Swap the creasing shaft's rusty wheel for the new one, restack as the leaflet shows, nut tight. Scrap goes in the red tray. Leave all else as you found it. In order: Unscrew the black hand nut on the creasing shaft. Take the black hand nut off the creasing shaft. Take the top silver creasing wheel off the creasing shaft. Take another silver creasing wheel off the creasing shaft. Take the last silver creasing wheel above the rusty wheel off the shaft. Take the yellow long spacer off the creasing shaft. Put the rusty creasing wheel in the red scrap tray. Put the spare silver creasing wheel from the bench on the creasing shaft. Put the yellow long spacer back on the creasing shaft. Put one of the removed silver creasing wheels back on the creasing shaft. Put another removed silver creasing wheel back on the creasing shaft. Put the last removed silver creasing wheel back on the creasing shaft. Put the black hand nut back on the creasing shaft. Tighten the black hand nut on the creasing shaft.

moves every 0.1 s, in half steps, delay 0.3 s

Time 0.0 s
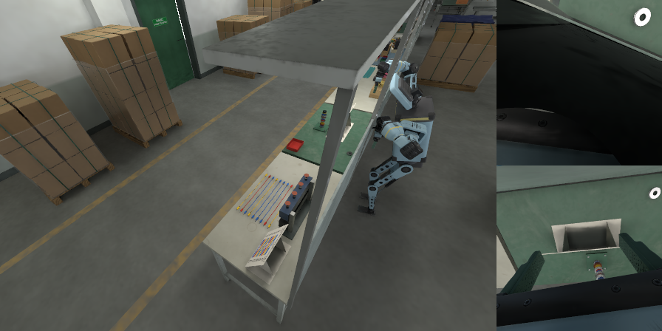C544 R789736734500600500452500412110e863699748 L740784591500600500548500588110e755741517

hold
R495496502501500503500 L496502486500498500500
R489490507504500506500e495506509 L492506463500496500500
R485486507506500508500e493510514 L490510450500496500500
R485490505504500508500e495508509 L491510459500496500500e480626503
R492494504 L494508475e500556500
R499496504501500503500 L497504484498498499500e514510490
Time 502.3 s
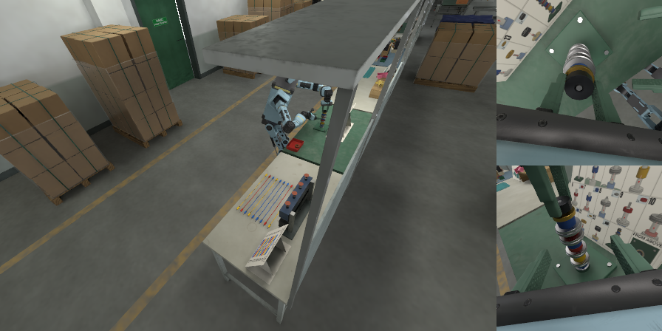C544 R676815763589532532534500406088e580792684 L695810775500600500402500519038e686769850

L502502501500582500500
L502502501500580500500
L502502501500580500500
L502502501500580500500
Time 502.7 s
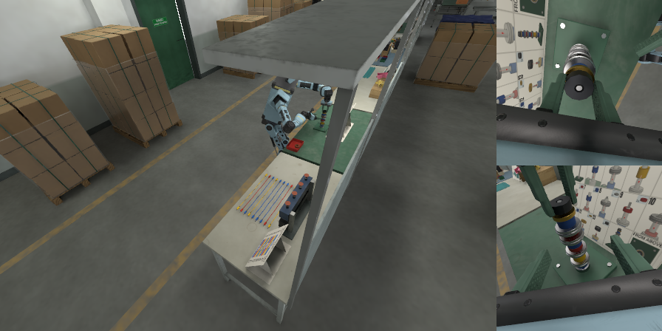C544 R676815763589532532534500406088e580792684 L695810775500600500430500571038e686769850

L502502501500580500500
L502502501498580499500
L502502501498580499500
L502502501500580500500
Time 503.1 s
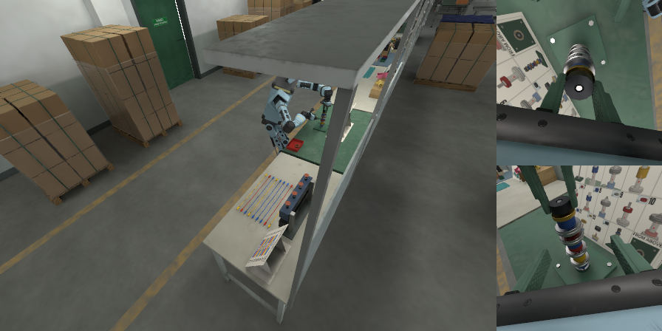C544 R676815763589532532534500406088e580792684 L695810775500600500482500598038e686768850

L502502501498580499500
L503502499498580499500
L503502499498562499500
L501502498498532499500
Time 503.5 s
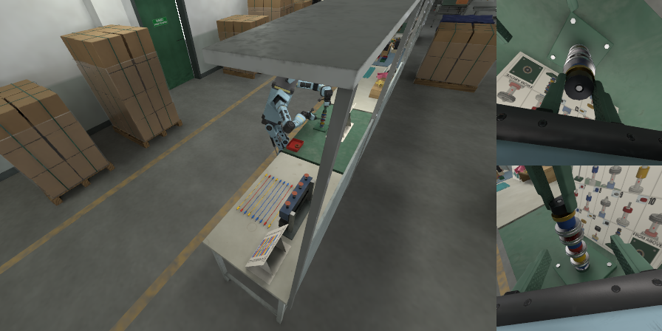C544 R676815763589532532534500406088e580792684 L695810775500600500540500592038e686768851

hold
hold
L502502501498498499515
L502502501498498499511
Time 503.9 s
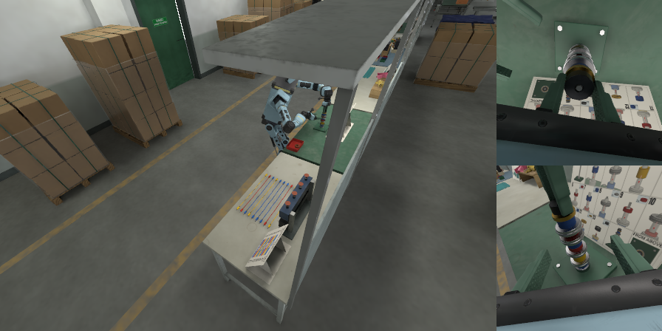C544 R676815763589532532534500406088e580792684 L695810775500600500570500571038e686768851

L501500498
L499498497500500500500
L498498499500492500500
L500500500500456500500
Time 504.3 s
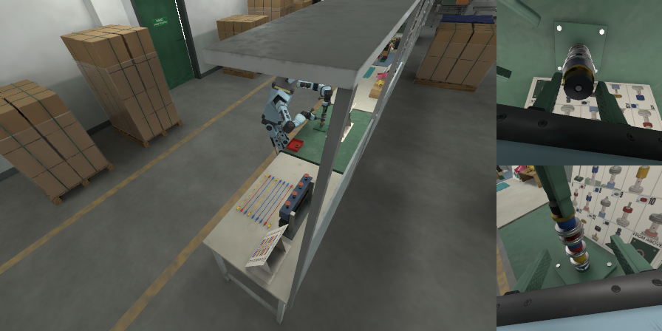C544 R676816763589532532534500406088e580792684 L695810775500600500570500571049e686768851

L502500501500416500500e500500500
L502500501500396500500
L500500500500392500500
L500502500500390500500
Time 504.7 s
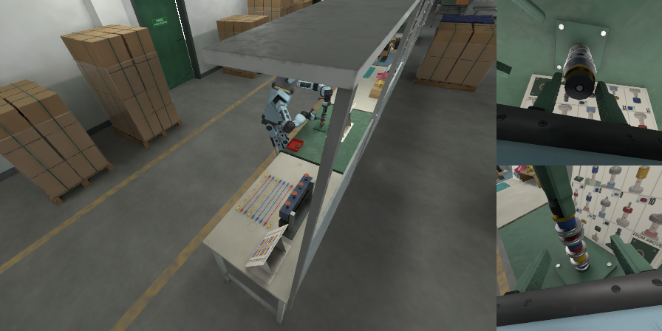C544 R676815763589532532534500406088e580792684 L695810775500600500553500585049e686768851

L500500500500390500500
L500500500500392500500e500502500
L500500500499392502500e500502500
L500498500499392502500e498504499
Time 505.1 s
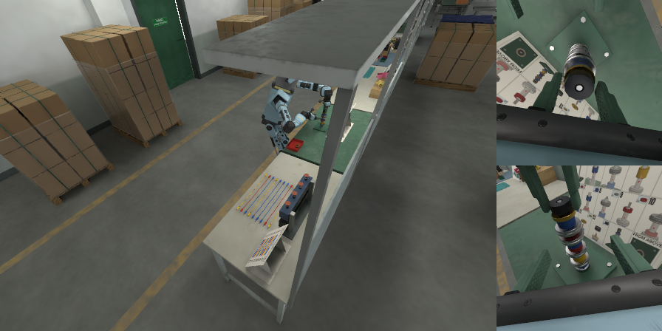C544 R676815763589532532534500406088e580792684 L695810775500600500475500597049e686770850

L500500500500392500500e500496500
L500502500500392500500e502486501
L500502500500392500500e502494501
L500500500500392500500e500502500
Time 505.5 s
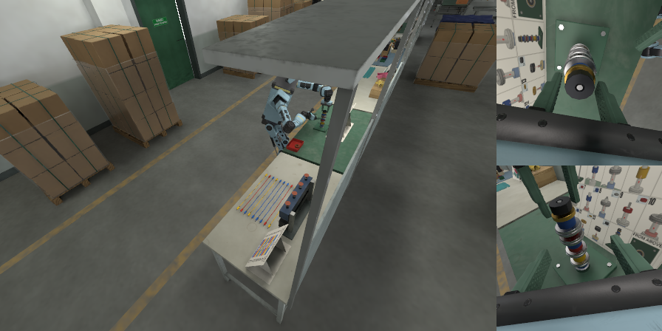C544 R676815763589532532534500406088e580792684 L695810775500600499413500550049e686770850

L498500499499390502500e499508497
L500498500499390502500e498508499
L500500500500392500500e498508499
L500502500500392500500e502496501
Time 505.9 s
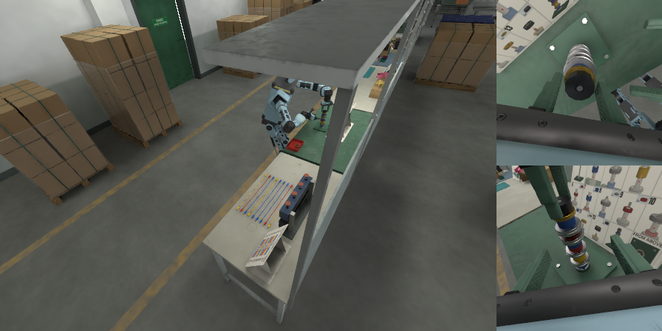C544 R676816763589532532534500406088e580792684 L695810775500600500404500472049e686770850

L500500500500392500500e503486503
L500500500500392500500e501492503
L500500500499392502500e500504500
L500500500499392502500e498508499
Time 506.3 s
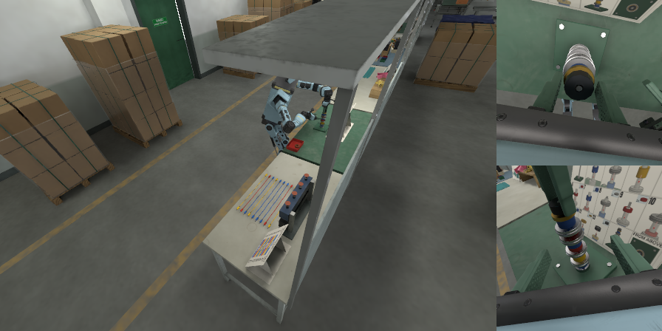C544 R676816763589532532534500406088e580792684 L695810775500600500454500411049e686769850

L500500500500392500500e498508499
L500500500500392500500e498508499
L500502500500390500500e498510499
L500500500500390500500e498508499
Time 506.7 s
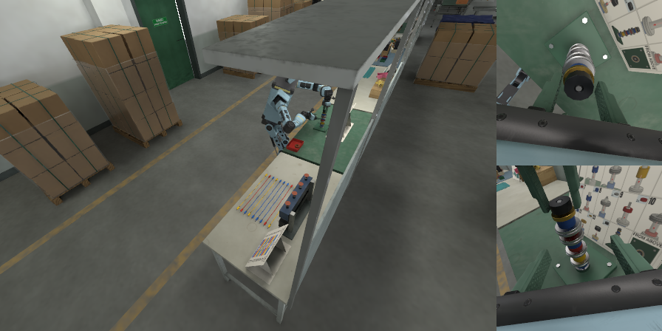C544 R676815763589532532534500406088e580792684 L695810775500600500532500405049e686770850

L500500500500400500500
L500500500500436500500
hold
hold
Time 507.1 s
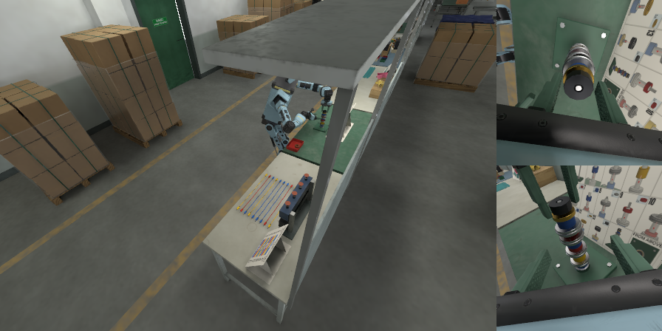C544 R676815763589532532534500406088e580792684 L695810775500600500591500457049e685772850

hold
hold
L500500500500500500493
hold
L500500500500500500493
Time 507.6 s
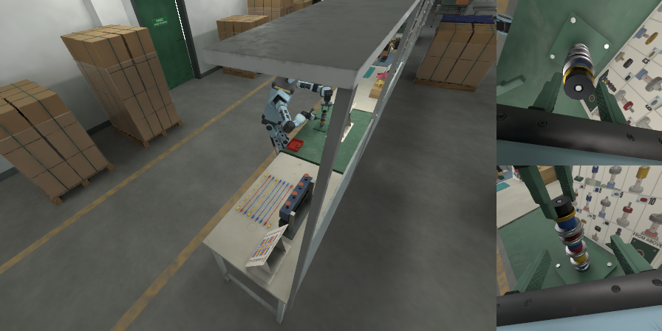C544 R676815763589532532534500406088e580792684 L695810775500600500597500475049e685773850

hold
L502500501500500500493
hold
hold
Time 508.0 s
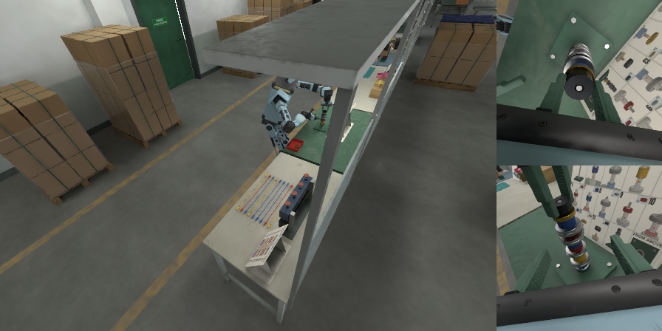C544 R676815763589532532534500406088e580792684 L695810775500600500597500475039e685773850

L502500501500500500504
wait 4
L502502501500518500500
L502502501500550500500
L502504501500572500500
L502504501500580500500
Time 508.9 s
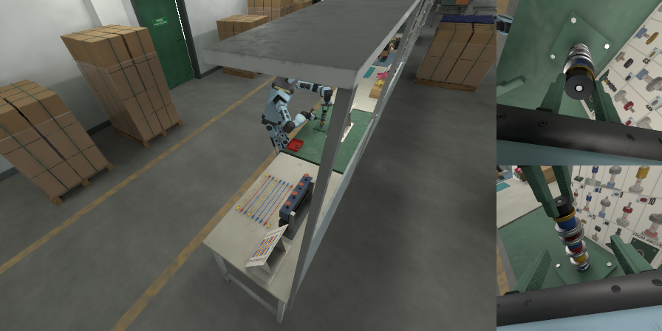C544 R676815763589532532534500406088e580792684 L695810775500600500597500474038e685773850

L502504501500580500500
L502502501500580500500
L502502501500582500500
L502502501500582500500
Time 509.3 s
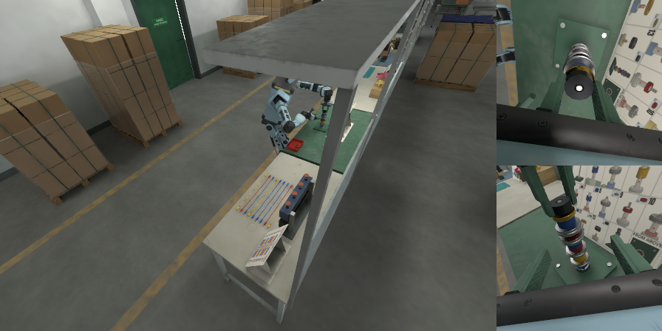C544 R676815763589532532534500406088e580792684 L695810775500600500571500429038e685772850

L502504501500580500500
L502502501500580500500
L502502501500580500500
L502502501500580500500
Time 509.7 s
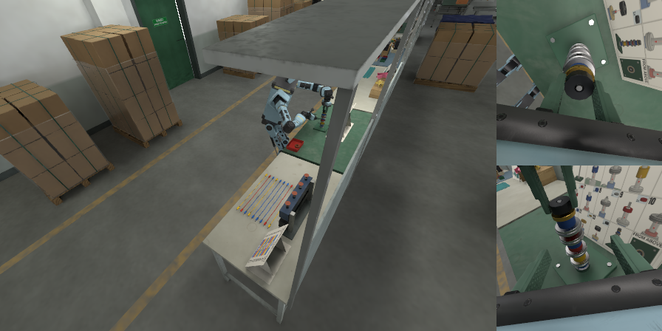C544 R676816763589532532534500406088e580792684 L695810775500600500518500402038e686771850

L502502501498580499500
L502502501498580499500
L502502501500580500500
L502502501500580500500
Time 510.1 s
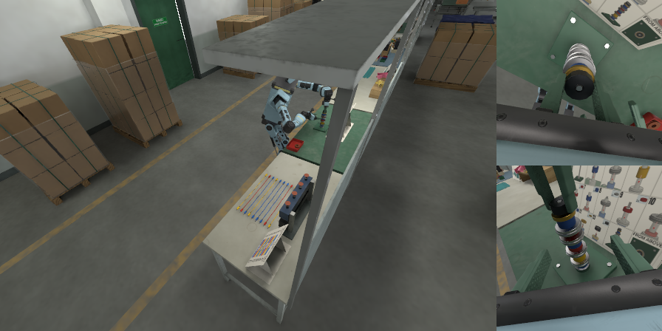C544 R676815763589532532534500406088e580792684 L695810775500600500460500408038e686771850

L502502501498580499500
L502502501498582499500
L502502501500582500500
L502502501500580500500
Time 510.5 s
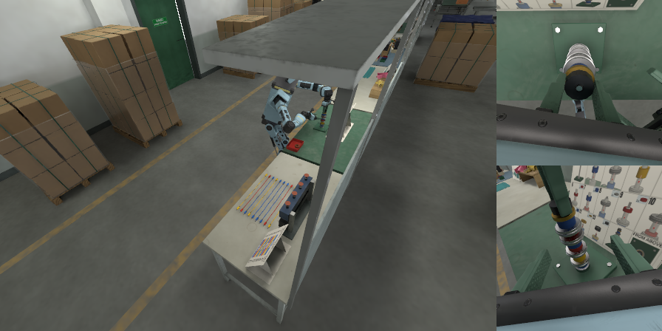C544 R676815763589532532534500406088e580792684 L695810775500600500415500447038e686770850

L502502501500580500500
L502504501500580500500
L502504501500580500500
L502502501500580500500
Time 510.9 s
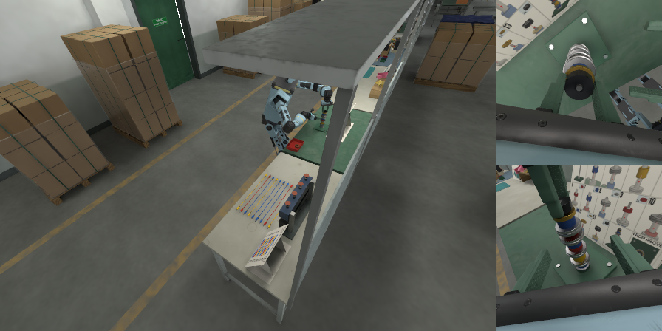C544 R676815763589532532534500406088e580792684 L695810775500600500400500504038e686770850

L502502501500580500500
L502502501500580500500
L502502501500580500500
L502502501500580500500
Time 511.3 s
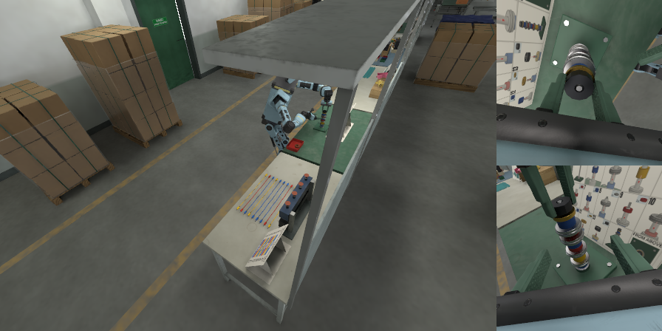C544 R676815763589532532534500406088e580792684 L695810775500600500420500560038e686769850

L502502501498582499500
L502502501498582499500
L502502501500580500500
L502502501500580500500
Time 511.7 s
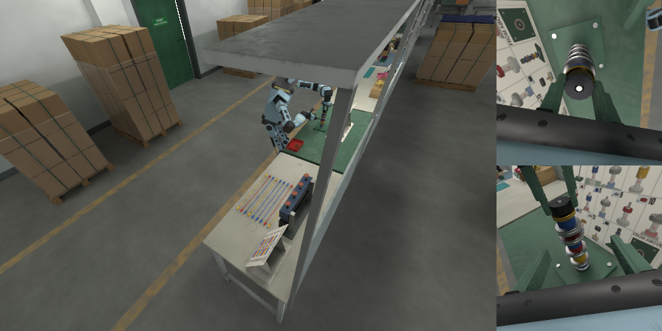C544 R676815763589532532534500406088e580792684 L695810775500600500467500594038e686769851

L502502501498580499500
L502502501498580499500
L502502501498580499500
L502502501498562499500
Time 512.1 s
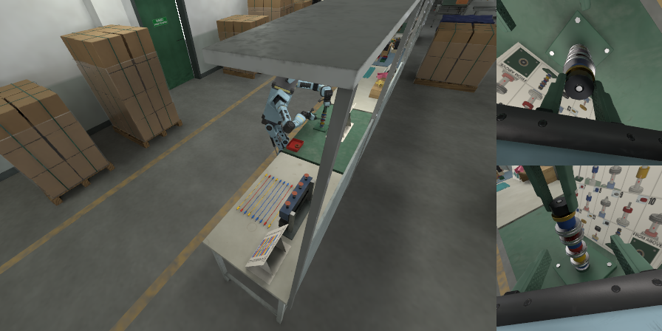C544 R676815763589532532534500406088e580792684 L695810775500600500526500596038e686768851

L502502501498532499500
hold
hold
L500500500500500500500
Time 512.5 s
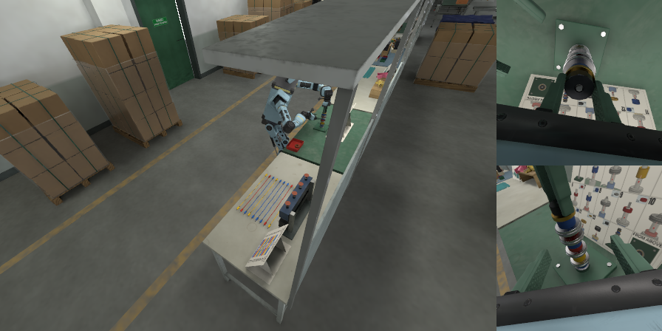C544 R676815763589532532534500406088e580792684 L695810775500600500569500572038e686768851

hold
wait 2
L500500500500500500515
L500500500500500500511
hold
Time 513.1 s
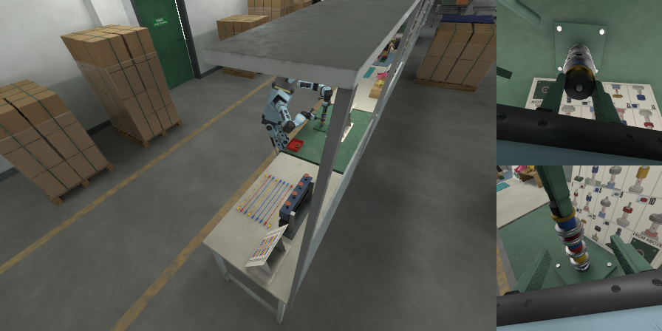C544 R676815763589532532534500406088e580792684 L695810775500600500571500571038e686768851

L500500500
L500500500500496500500
L500502500500464500500
L502502501500424500500
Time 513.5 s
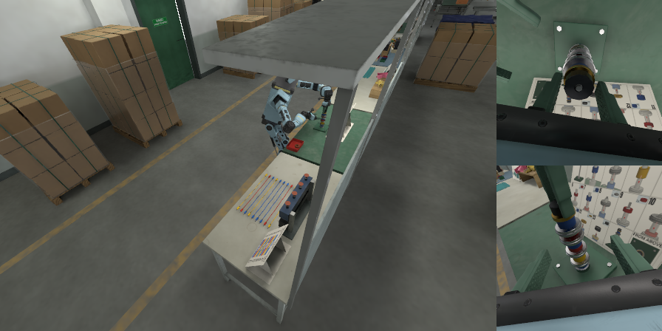C544 R676815763589532532534500406088e580792684 L695810775500600500571500571049e686768851

L503502499500400500500
L501500498500394500500
L498500499500392500500e500504500
L498500499500392500500e500502500
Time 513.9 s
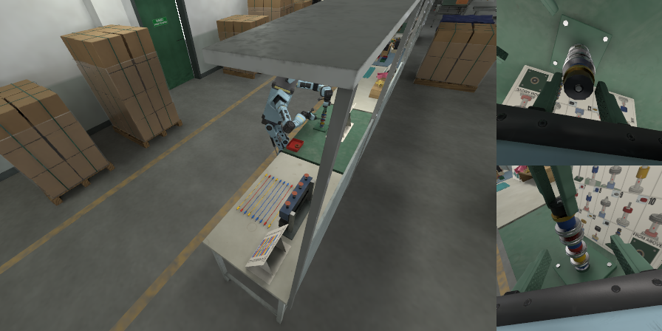C544 R676815763589532532534500406088e580792684 L695810775500600500531500595049e686770850

L500500500500392500500e500506500
L500502500500390500500e498508499
L500502500500390500500e500504500
L500498500500392500500e501488503
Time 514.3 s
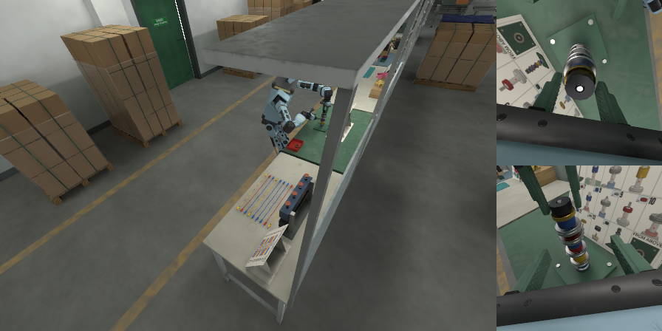C544 R676815763589532532534500406088e580792684 L695810775500600500453500588049e686771850

L500502500499392502500e501490503
L502498501500392500500
L500502500500392500500
L500502500500392500500
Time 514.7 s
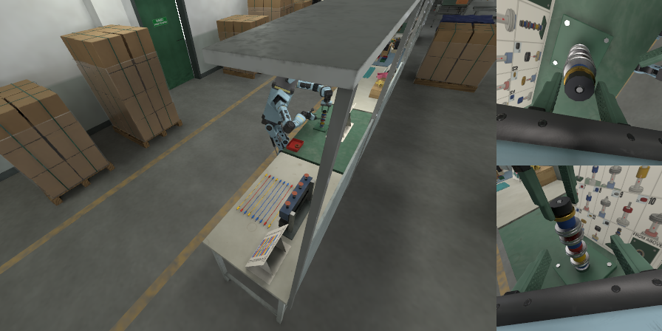C544 R676815763589532532534500406088e580792684 L695811775500600500407500537049e686770850

L500500500499392502500
L500500500499392502500e501492503
L499500502500392500500e504482506
L499498502500390500500e503490503
